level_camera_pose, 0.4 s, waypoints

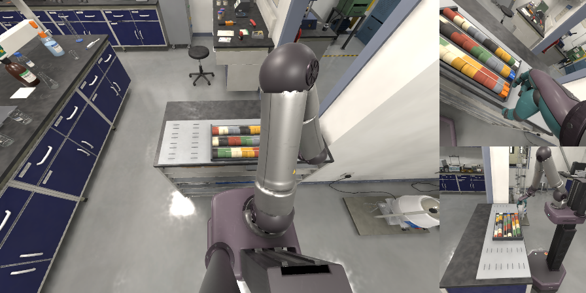R 311 659 354, 0 100 1, -4 -1 100, 38, tips 15 10 124, 15 83 125, 6 43 74, -10 40 66, -22 40 58. Base. Camera 797, 0 86 51, 100 0 0
R578665339500600501496499600038t500500500i500500500m500500500r500500500l500500500 B500500500

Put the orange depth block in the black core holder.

R575650328499600500497500600038m500500501l501500501
